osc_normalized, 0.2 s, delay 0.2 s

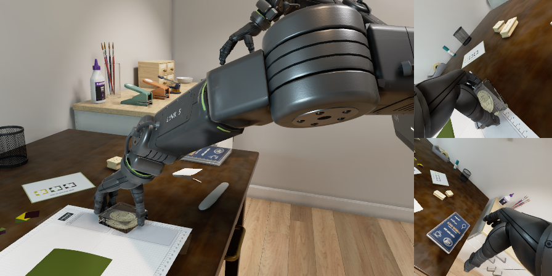R 515 -255 291, 0 0 -100, 100 0 0, 81, tips 13 -10 103, 18 89 104, 3 90 105, -11 90 102, -24 88 86. L 643 204 16, 0 0 -100, -96 27 0, 68, tips 14 1 105, 18 -80 106, 3 -79 105, -11 -79 102, -23 -77 91. Camera 350 698 349, 24 -92 -29, -96 -27 4

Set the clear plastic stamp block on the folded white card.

[0.000, 0.000, 0.000, 0.000, 0.000, 0.000, -1.00, 0.000, 0.000, 0.000, 0.000, 0.000, 0.000, 0.000, 0.000, 0.000, 0.000, 0.000, 0.000, 0.000, 0.000, 0.000, -0.035, -0.113, 0.179, 0.000, 0.002, 0.032, -0.32, 0.000, 0.000, 0.000, 0.000, 0.000, 0.000, 0.000, 0.000, 0.000, 0.000, 0.000, 0.000, 0.000, 0.000, 0.000]
